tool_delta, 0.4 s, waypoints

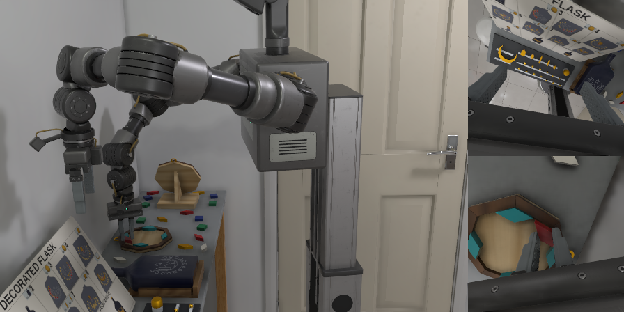R -382 771 1631, 0 100 0, -94 0 -33, 20. L -338 419 1087, 0 100 0, -10 0 99, 110. Base. Camera 814, -1 29 96, 100 3 0

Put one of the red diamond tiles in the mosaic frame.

R499500510500500500495 L500500500 B500500499
